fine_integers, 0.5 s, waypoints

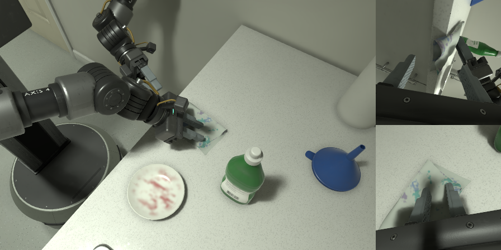R 648 213 23, 60 42 -69, 57 -82 0, 26. L 474 255 10, 91 -26 -31, 30 -8 95, 77. Camera 824 -94 651, -29 42 -86, 82 57 1
64811,21349,2302,-25594,-8023,-11030,2638,47426,25550,993,15821,11959,8621,7654

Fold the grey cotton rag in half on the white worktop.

65101,21593,1843,-25587,-8031,-11047,2638,47422,25554,992,15819,11957,8621,7654
